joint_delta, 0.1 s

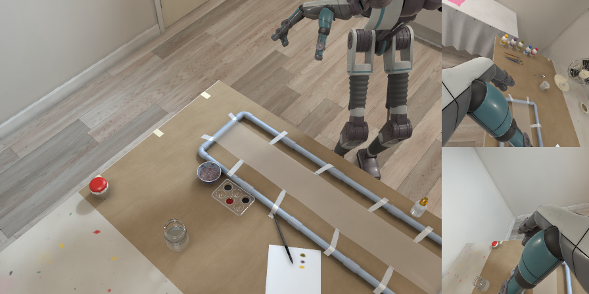R joints 46 132 4 139 -96 109 12, 443 -532 513, 62 -54 -57, -69 -72 -7, 109, tips 21 -14 152, 27 130 153, 6 103 151. L joints 110 30 -59 133 44 -108 159, 651 -42 408, 53 -68 -51, -62 -72 32, 119, tips 21 13 152, 30 -130 154, 6 -130 154. Torso joints 405. Camera 1355 -754 1282, -60 0 -80, 4 100 -4

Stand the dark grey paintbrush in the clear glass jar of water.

R500500501500500500500474t500500500i495500499m502451448
